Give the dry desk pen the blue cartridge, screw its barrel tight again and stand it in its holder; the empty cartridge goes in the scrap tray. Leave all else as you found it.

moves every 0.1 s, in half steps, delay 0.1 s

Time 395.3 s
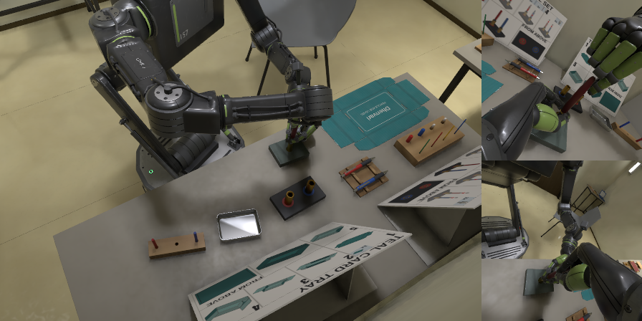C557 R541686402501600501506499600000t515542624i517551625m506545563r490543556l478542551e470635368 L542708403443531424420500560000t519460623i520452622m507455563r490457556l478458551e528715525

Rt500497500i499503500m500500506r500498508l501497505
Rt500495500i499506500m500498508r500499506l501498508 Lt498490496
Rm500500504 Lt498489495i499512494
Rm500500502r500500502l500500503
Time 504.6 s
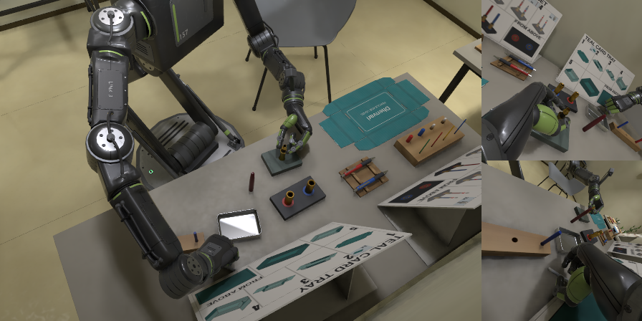C557 R493722318516598493544500590008t517531606i518564607m507544574r490540566l479539560e438654357 L537708397444531424420500559007t515469624i515438626m506456574r490460566l479461559e525716519

R501508502
R501506502
R500504500
R500502500
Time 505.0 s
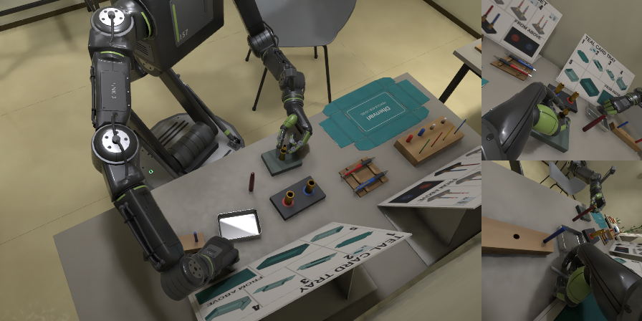C557 R493724318516598493544500590008t517531606i518564607m507544574r490540566l479539560e439656357 L537708397444531424420500559007t515469624i515438626m506456574r490460566l479461559e525716519

R501502502
R499502504
R499502504
R499500502
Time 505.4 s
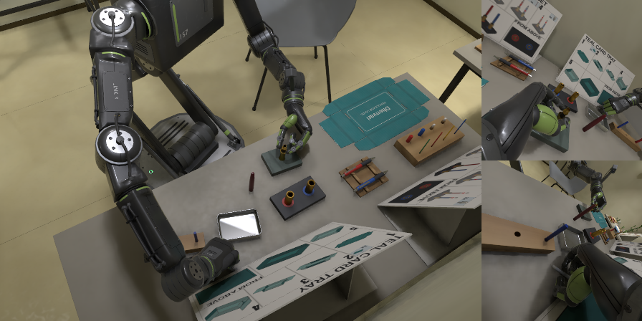C557 R493725318516598493544500590008t517531606i518564607m507544574r490540566l479539560e440657357 L537708397444531424420500559007t515469624i515438626m506456574r490460566l479461559e525716519

R499500502
R499500502
R501500502
R499502502
